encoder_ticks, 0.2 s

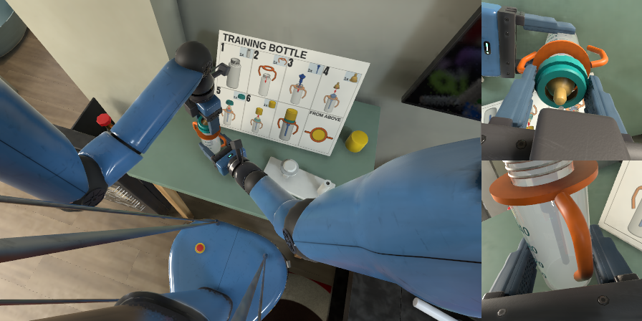R joints -42 2 40 151 -39 19, 366 137 44, 49 85 -21, 87 -50 0, 57. L joints -17 -9 111 0 -102 167, 368 137 152, 0 0 -100, 50 87 0, 55. Torso joints 845. Base. Camera 11 -91 764, 40 15 -90, 33 -94 0
1569,2070,2507,3768,1603,2268,57,1856,1942,3311,2044,892,3947,55,845,0,0,2048

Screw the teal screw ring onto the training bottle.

1569,2070,2506,3768,1604,2268,47,1854,1940,3301,2044,905,3949,46,845,0,0,2048
